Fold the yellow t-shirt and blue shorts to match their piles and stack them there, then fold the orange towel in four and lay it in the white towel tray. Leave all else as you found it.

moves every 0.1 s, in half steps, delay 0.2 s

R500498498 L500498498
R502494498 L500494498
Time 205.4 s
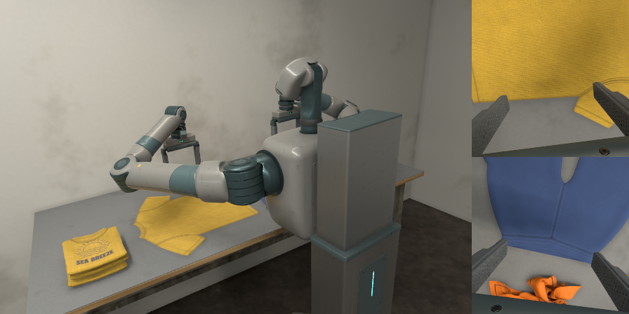C520 R546624599500600500417500444128e618594622 L431639571500600500417500444128e401603498

R502484498e498488500 L500484498e502486502
R502466498e500472500 L502468498e503470504
R500450498e498452500 L502450498e500452500
R499436496e496444501 L502436498e503446506
R499434496e494444501 L500434498e503442504
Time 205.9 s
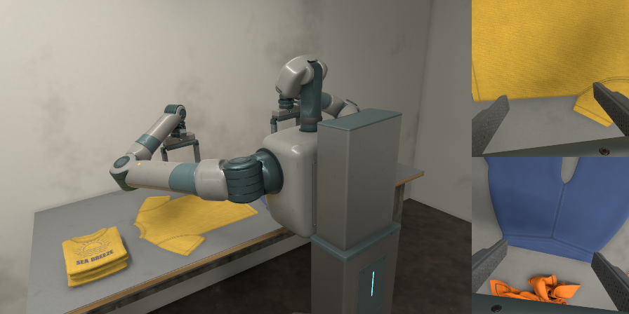C520 R546621600500600500417500444128e618590622 L431636571500600500417500444128e401599498

R500436498e494444501 L500434498e503442504
R500440498e496444501 L502438498e502442502
R502440498e498444500 L502440498e502442502
R502442498e498446500 L502442498e502442502
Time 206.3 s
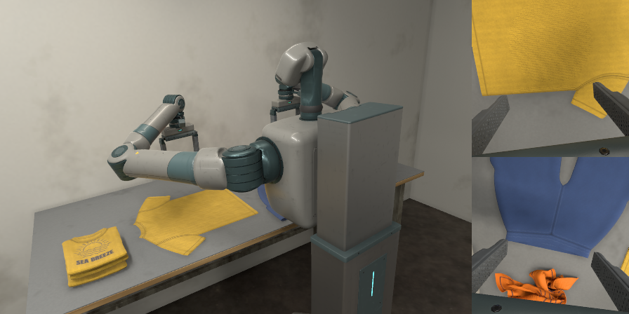C520 R546610599500600500417500444128e618579622 L431625571500600500417500444128e401589498

R502440498e498444500 L500440498e502442502
R500440498e498444500 L500440498e502442502
R500446498e500446500 L500446498e502446500
R500460498e502456500 L502460498e502460502
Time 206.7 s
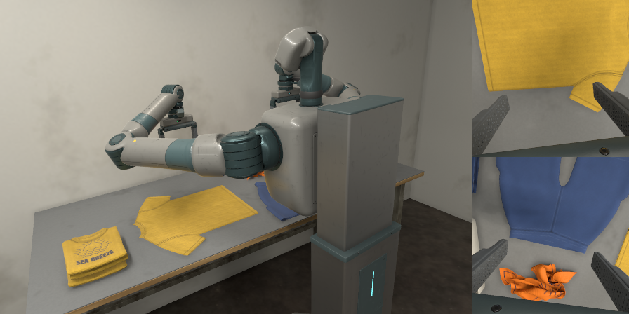C520 R546600599500600500417500444128e618570622 L431615571500600500417500444128e401578498

R502476498e500476500 Le500476498
L502490498
hold
R500496498
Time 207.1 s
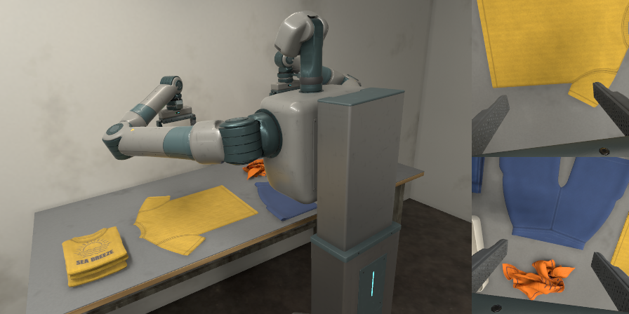C520 R546594599500600500417500444128e619564622 L431609571500600500417500444128e401573498

hold
hold
B499503500
B496512498
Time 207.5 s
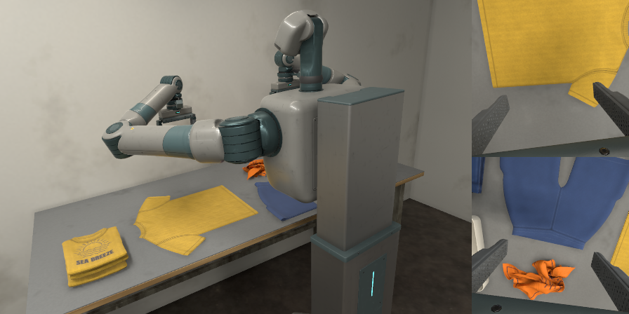C520 R546594600500600500417500444128e618564622 L431609571500600500417500444128e401573498

B492524496
L495498491 B489537494
B486547493
B483554492
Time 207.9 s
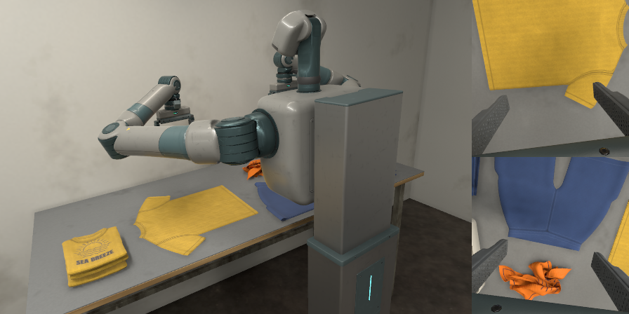C520 R542594592500600499416499445128e613564614 L426609565499600499416499445128e395573491

B482557491
B482558491
B483556491
B485551492
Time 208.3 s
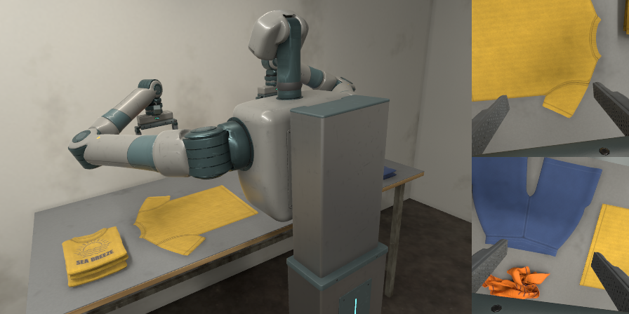C520 R528594572500600500415500447128e601564592 L412609547500600500415500447128e379573476

B487542493
B490532495
B494520497
hold
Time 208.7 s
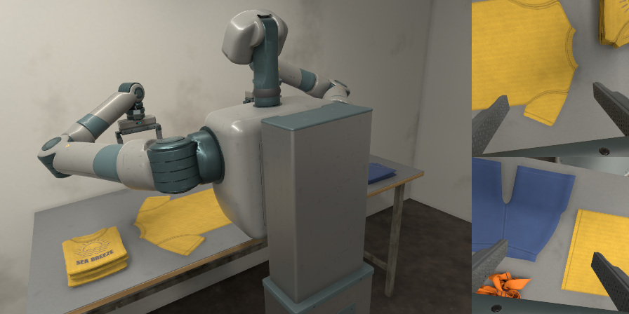C520 R517594556501600500414501449128e591564576 L400609534500600500414500449128e367573464

hold
hold
hold
hold
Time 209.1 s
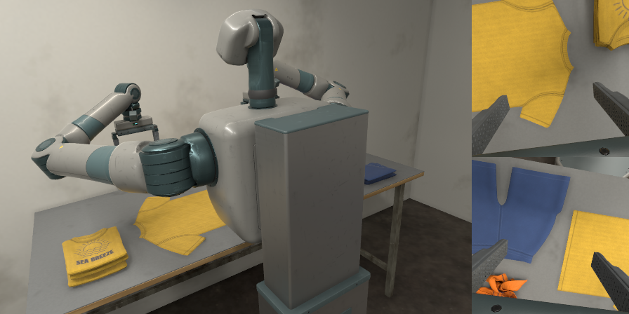C520 R517594556500600500414500449128e590564574 L400609535500600499414500449128e366573464

hold
hold
hold
R502500498500500500491 L504500497500500500491
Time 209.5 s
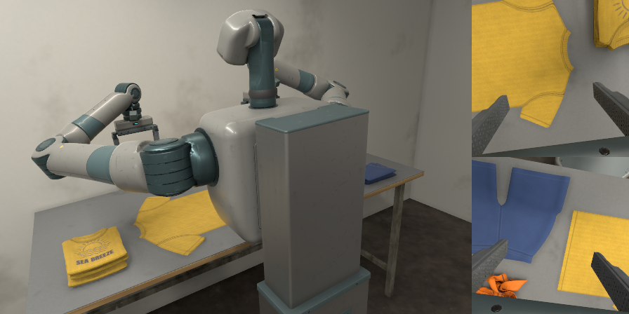C520 R517594556500600500414500449128e590564574 L400609534500600500414500449128e366573463

R495510491e502494500 L512508484e495498491
R487522482500500500490e500488500 L524520470500500500490e490488483
R482532474e496482501 L535530459e482476472
R480540470500500500491e498482500 L544536452500500500491e481470468
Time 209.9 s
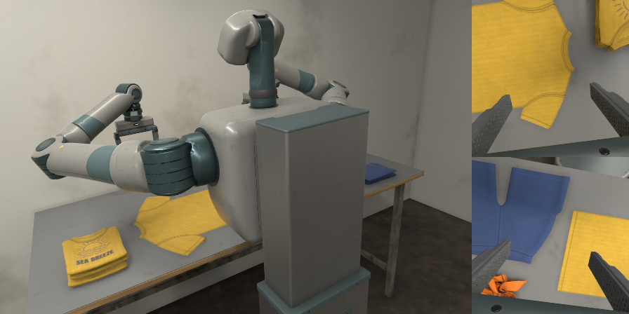C520 R516596555500600500414500449109e590563574 L401610532500600500414499449109e365572462

R476546469e490486501 L547540445e483468466
R473552467500500502490e488486502 L550546441500500498490e485480468
R473556465e482486502 L554550438e489500475
R473562465500500502491e482494504 L558554436500500498491
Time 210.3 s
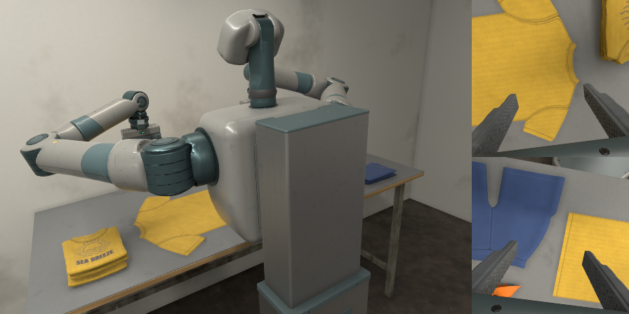C520 R512604550500600500414500449090e589560574 L409617524499600500414499449090e362567456

R473566465e471510506 L559556431
R473570465500500500490e467528511 L559558431500502498490
R475572467 L559560431
R477574467500500500491 L557562432500500500491
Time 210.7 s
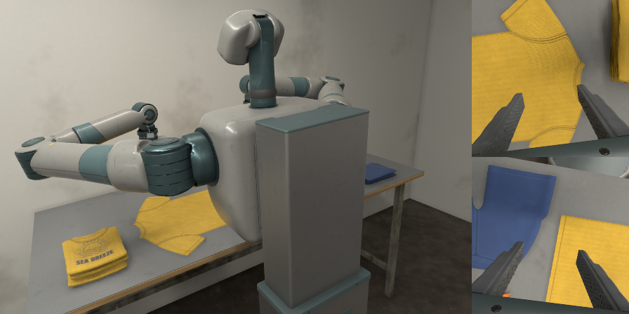C520 R507615545500600500414500449071e585560575 L419627513499600500414500449071e360571453

R478576469 L557562434
R478576471500500502491 L555560434500500500490
R480576474 L554558436
R483576476500500502490 L552558438498502498491
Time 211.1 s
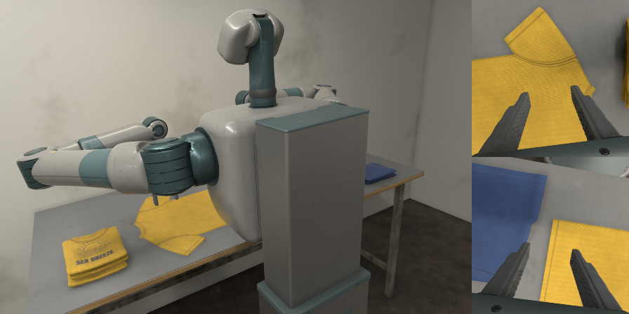C520 R504628540501600500414501449053e579568576 L428638502499600500414499449052e361578453

R485574480e480550499 L549556443
R487574482e484548498 L543554448
R490570485e485544496 L538550450
R492566487 L534548455
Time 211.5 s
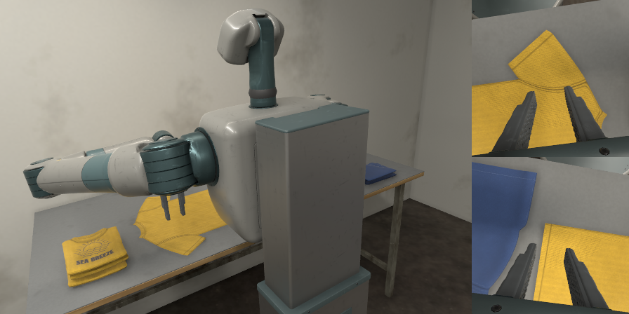C520 R501641536500600500414500449043e575577576 L436647493499600500413499450043e362586453

R494564489500502500500 L531544459
R495560491 L527542462500500500503
R497556492 L524538466
R497552494 L520534469500500500496
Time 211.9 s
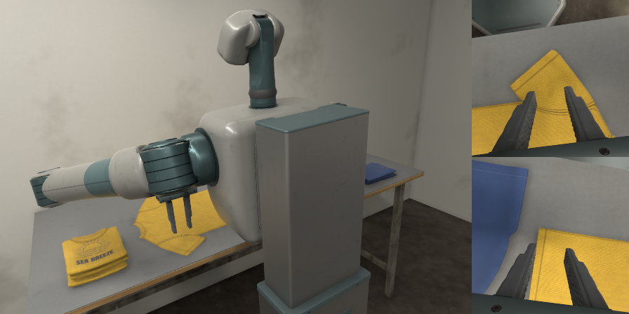C520 R499652535500600500413500450043e573584576 L441655486500600500413499450046e364593453

R497546496 L519530473
R500540498 L515526478
R500526498
L505508491
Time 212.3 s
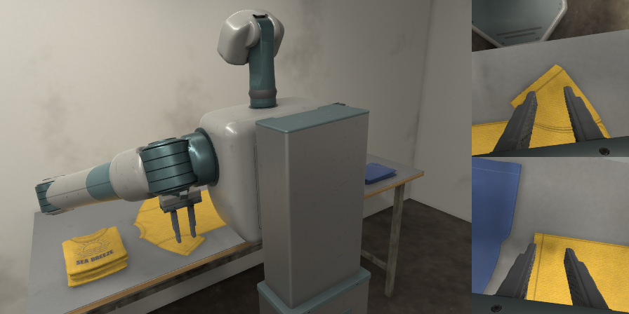C520 R499660534500600500413500450043e573590574 L445661482500600500413499450042e366598453

R502502498
hold
hold
hold
hold
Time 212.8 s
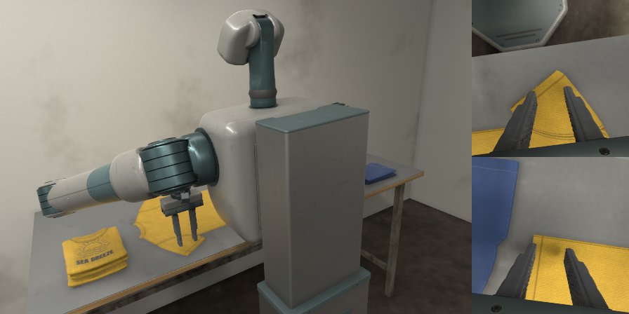C520 R499662534500600500413500450043e573591574 L445662481500600499413499450042e366599453

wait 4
R502496498
hold
hold
R500498498
hold
hold
R501514496 L500512498
R501528494 L500526500
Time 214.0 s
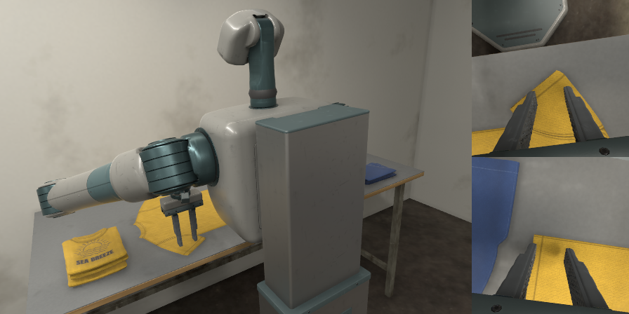C520 R499662534500600500413500450043e573591574 L445662481500600499413499450042e366599453

R501534494 L500534500
R501530496 L500532500
R502522498 L500524500
R500516498 L500516498
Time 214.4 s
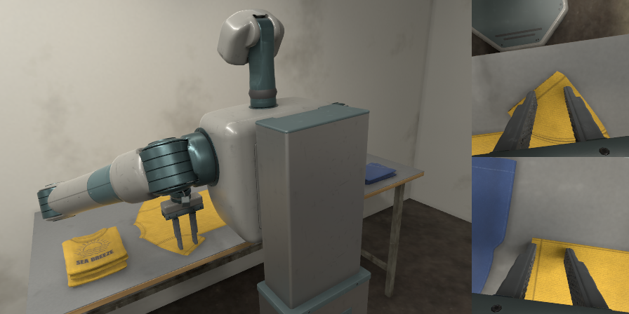C520 R499667533500600500413500450043e573594573 L445667481500600499413499450042e367602451

R500510498 L500510498
R500508498500500500497 L502506498
R500504498500500500509
L500504500
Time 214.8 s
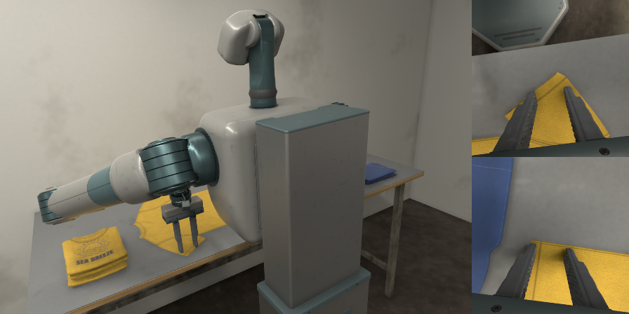C520 R499669533500600500413500450040e573595573 L445669481500600500413500450042e367604450

hold
hold
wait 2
R499500496500500500493 L502504500500500500493
R497498494500500500490 L504504499500500500490
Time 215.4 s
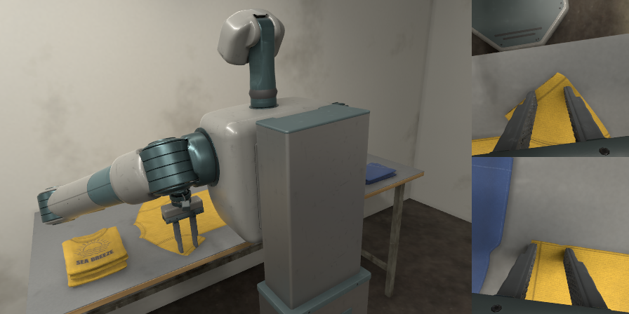C520 R499669533500600500413500450041e573595573 L445669481500600500413500450042e367604450

R495498495500500500490 L504504499500500500493
R493500493500500502490 L504504499500500500490
R493500495 L504504499
R493500495500500500496 L504504501500500500494
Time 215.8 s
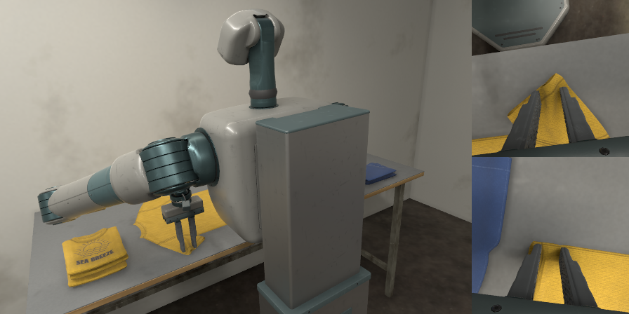C520 R498669533500600500413500450022e572596573 L445669481500600500413500450023e367604450

R493500495 L506504501
R493500495500500500493 L506504501500500500493
R493500493 L506504501
R493500495500500500497 L506504501500500500496e503498508
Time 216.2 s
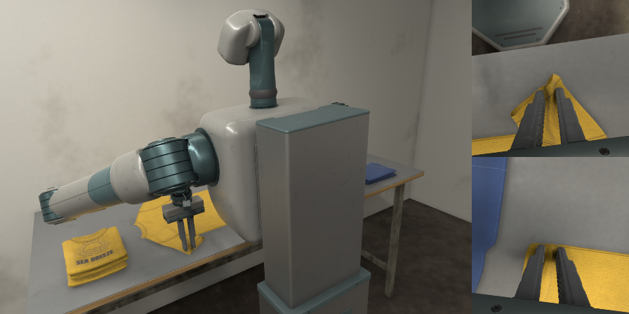C520 R497669532500600500413501450011e571596573 L446669482500600500413500450011e367604451

R493500493 L506504501
R493500495500500500495 L506504501500500500495
R493500495 L506504501
R495500495 L506504501
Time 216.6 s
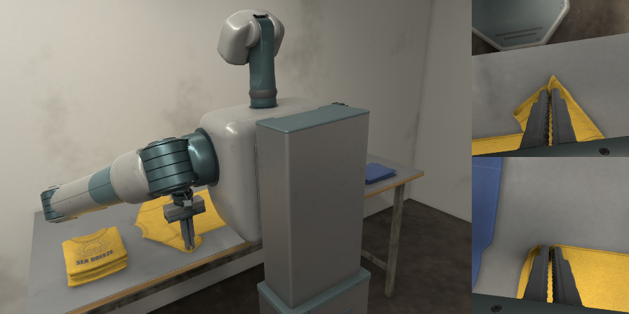C520 R496669532501600501413501450002e569596573 L446669482500600500413499450002e368604452

R495500495
hold
hold
R495500497498500502500
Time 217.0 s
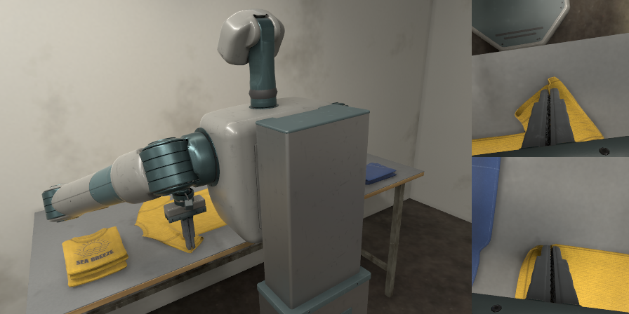C520 R496669531501600501413501450002e568596573 L447669482499600499413499450002e368604453

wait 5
R497498496498500502500 L504500499
R495488497494500499500 L502480502497500496500
R496478499490500497500 L501458504493500495500
R494470501487500494500 L495440509489500493500
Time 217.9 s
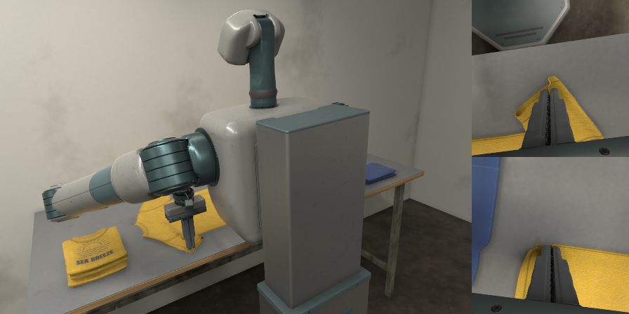C520 R496669531501600500413501450002e568596573 L447668483500600499413500450002e368603453

R493464505485500494500 L492434513487500494500
R489462510485500494500 L488436518487500492500
R488458514485500494500 L485438524487500492500
R486460518487500494500e491468509 L480440533487500492500
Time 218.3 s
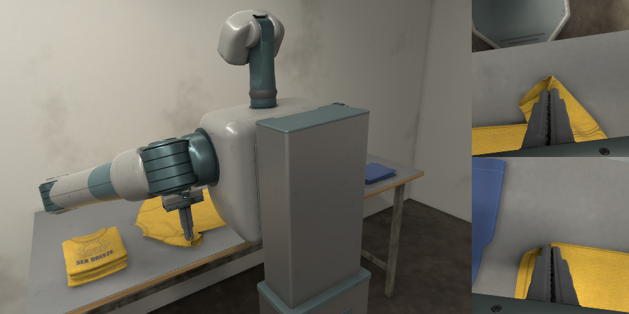C520 R495665532506599491413501450002e567594574 L446658485504600493413500450002e366596455

R483458523487500496500 L477442538487500492500
R480458529489502495500 L473446542487500494500
R476458534489502495500 L472450546487500494500
R473458538491502495500 L471456552487500494500
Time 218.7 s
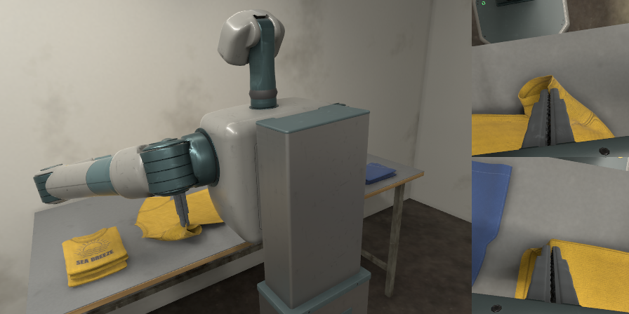C520 R494661533511598481414500450002e566591575 L442649491509598485413500450002e365588457

R471460540492500497500 L469462557487500494500
R472462542492500497500 L466468559487500494500
R470464547492500497500 L462472562489500493500
R470464549494502497500 L462478564489500493500
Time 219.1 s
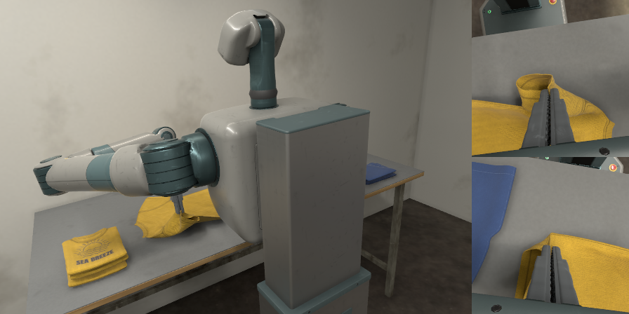C520 R492658537517595472414501450002e563589575 L437642500512596477413499450002e365584460

R468468549494502497500 L461484566489500493500
R469472551494502497500 L463492568489500493500e519478538
R468476549494500499500 L462496564489500493500e517466536
R473478540498500500500 L472500544e512466527
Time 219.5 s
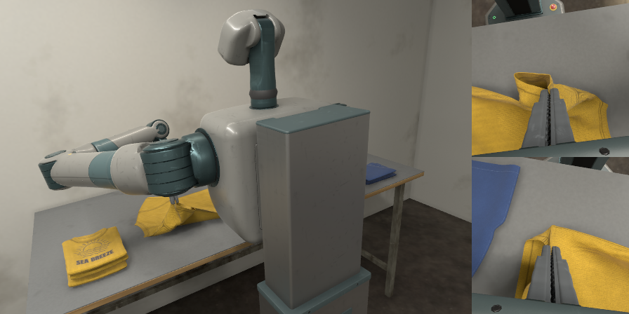C520 R489656542521591464414501450002e559589575 L431639511517594470413500450002e368582465

L485498522
R500498500
hold
hold
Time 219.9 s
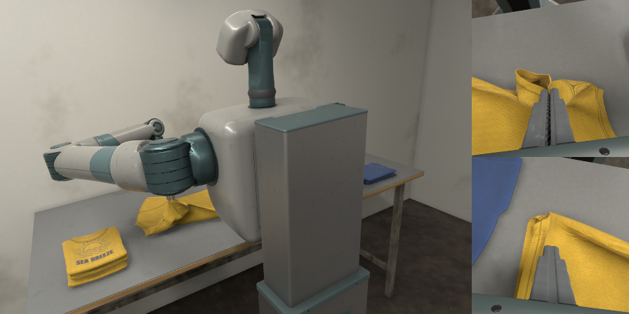C520 R486654547521590463414500450000e556587576 L427639518519592467413500450002e369577468

hold
hold
hold
R502498498500500500514
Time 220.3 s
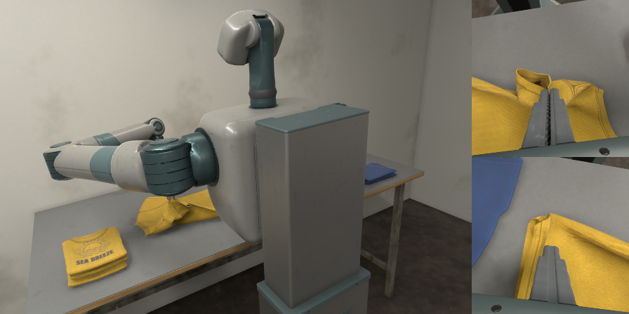C520 R486654547521591463414500450000e556587576 L427639517519593467413500450002e369577468

R509500491506500503500
R516502484513500508523
R525506476520500511500
R530510472526500515514
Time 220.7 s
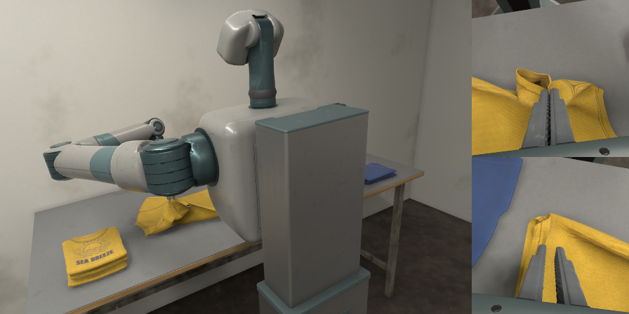C520 R487654546520592466414500450029e558587576 L427639517519593467413500450002e369577468

R534516467528500516500
R535522463531500518507
R535528463531500518500
R535530463529500518500
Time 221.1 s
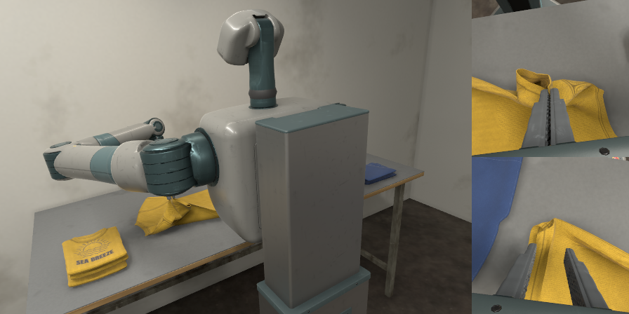C520 R492657541511598481414500450050e566587576 L427639517519593467413500450002e369577468

R530528468527500517500
R525526474522500513500
R516530482
R507534489
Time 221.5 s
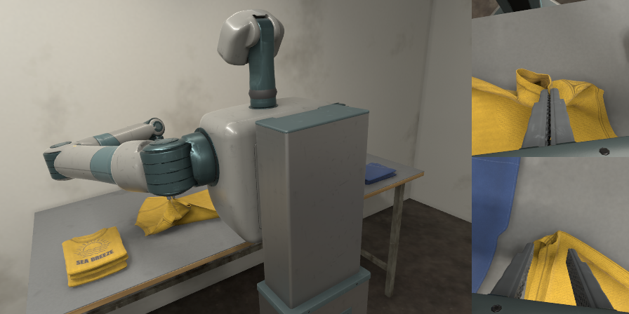C520 R498662536502600498413500450050e572590574 L427639517519593467413500450002e369577468

R503532495
R502528498
R500520498
R500514498
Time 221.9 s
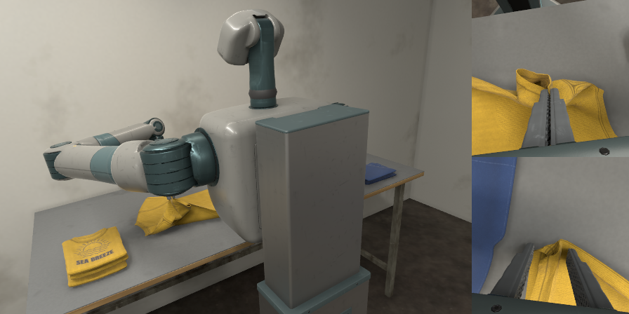C520 R498668535500600500413500450050e573594573 L427639517519593467413500450002e369577468

hold
hold
hold
R502504498500500500494
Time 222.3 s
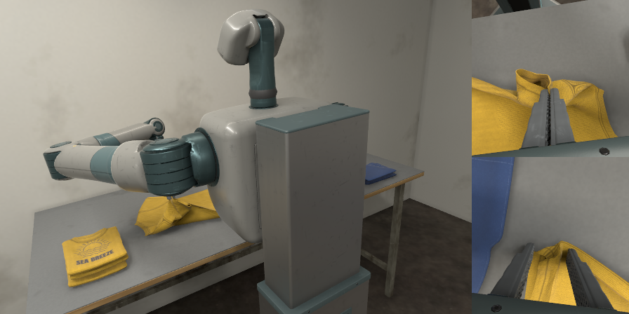C520 R498669535500600500413500450050e574595573 L427639517519593467413500451002e369577468

hold
R502504498
L500498498
R502504498502500498492
hold
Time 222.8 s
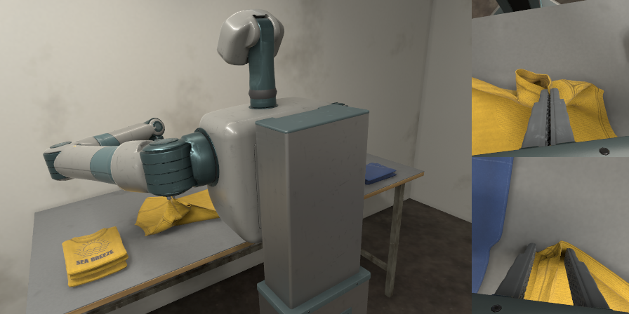C520 R498669535499600500413499450044e574595573 L427639517519593467413500450002e369577468

R502506498502500498494
hold
R502506500500500498492
hold
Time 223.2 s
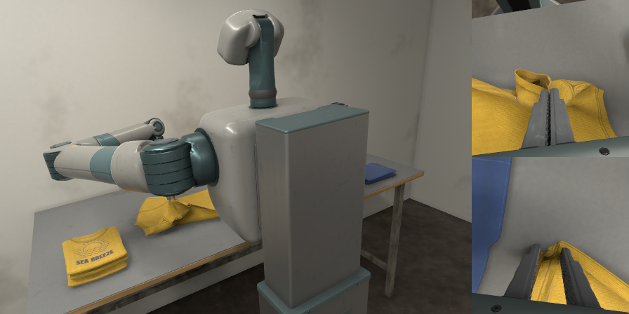C520 R498669535499600500413499450031e573595573 L427639517519593467413500450002e369577468

R504506499500500498494
hold
R504504499502500498491
hold
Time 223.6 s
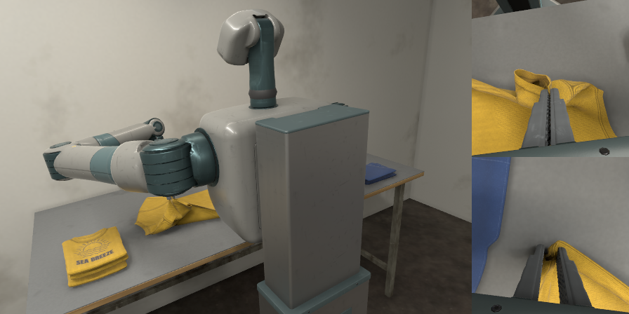C520 R497669535499600500414499450020e573595573 L427639517519593467413500450002e369577468

R502506500502500498496
R502506498
hold
R502504500500500498495
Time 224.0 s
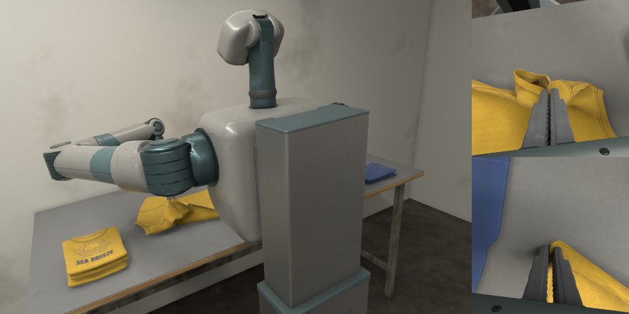C520 R497669535499600500414499450007e573595573 L427639517519593467413500450002e369577468

R502504498
hold
hold
hold
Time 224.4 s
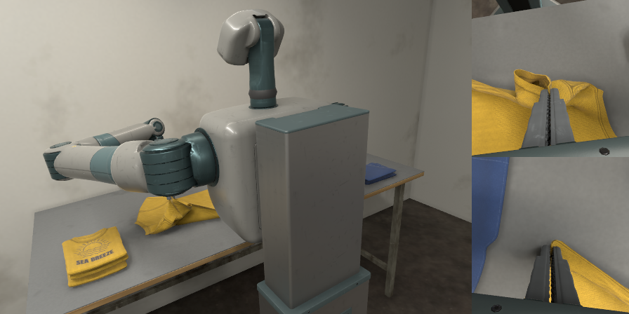C520 R497669534499600500414499450004e573595573 L427639517519593467413500450002e369577468

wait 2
R502490500495500497500e497486505
R502478502491500493500
R501468504489500491500
R499464508486500490500
R498462512486500490500
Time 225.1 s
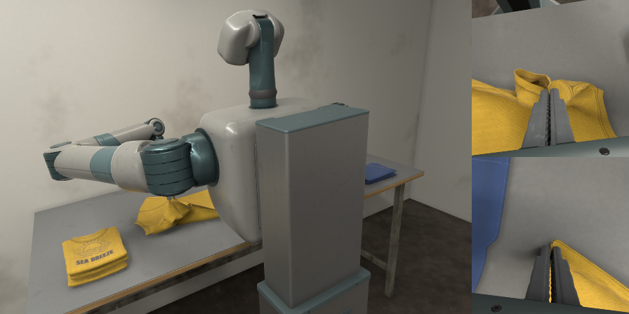C520 R497668534501600496413499450004e572593574 L427639517519593467413500450002e369577468

R497462519486500490500
R495458525489500491500
R492456529489500491500
R491454536489500491500
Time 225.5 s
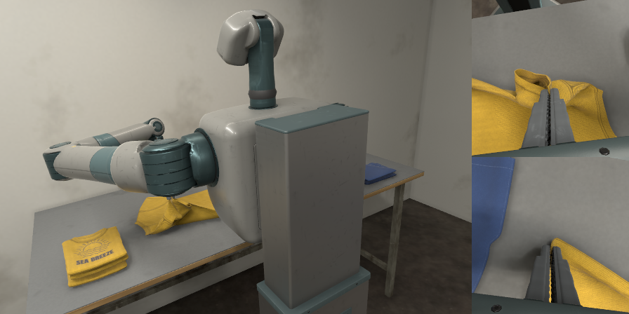C520 R497664535507599487413499450004e571591574 L427639517519593467413500450002e369577468

R487456540491500491500
R486456544491500493500
R484460545493500493500
R482462547491500493500
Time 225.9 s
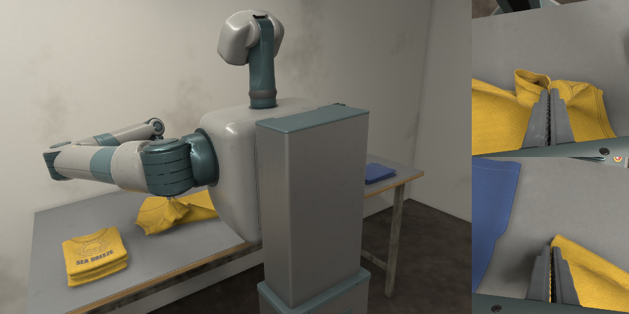C520 R496660537512597477413499450003e569589575 L427639517519593467413500450002e369577468

R483464549491500493500
R481466551491500493500
R481468553493500493500
R479474553493500493500
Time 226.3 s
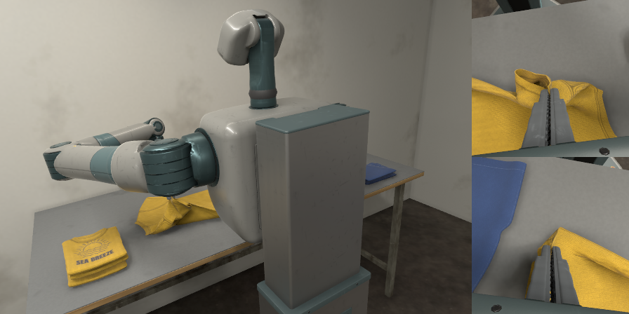C520 R494658542517594469414499450002e566588575 L427639517519593467413500450002e369577468

R479476553493500495500
R484480543
R488480532502500500500
hold
